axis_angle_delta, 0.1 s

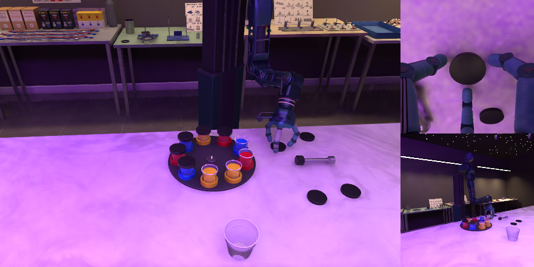R 374 -189 18, 0 0 -100, -36 93 0, 70, tips 0 -43 152, 38 22 153, -38 22 152. Base. Camera 855 -1058 671, -62 57 -54, 68 73 0

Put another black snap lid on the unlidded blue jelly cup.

position: 0.0 0.0 -0.4; rotation: -0.47 -0.87 0.13 0.1; gripper: 7.0; thumb: 0.0 0.0 0.0; index: -0.1 0.0 0.0; middle: 0.0 0.0 0.0
base: 0.0 0.0 0.0
